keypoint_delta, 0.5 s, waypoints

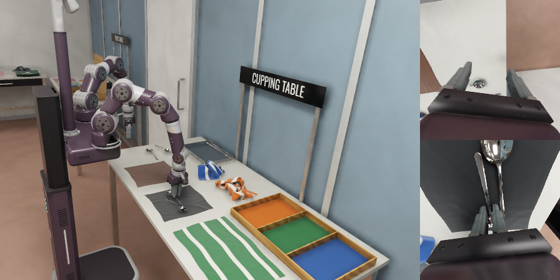R -125 845 1413, -8 99 11, -78 0 -63, 14. L -501 759 1999, -1 100 0, -25 0 97, 78. Base. Camera 885, 2 36 93, 100 -6 0

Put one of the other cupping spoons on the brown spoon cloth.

R500477498501500505493500499 L543507492536499494469499507 B500500500
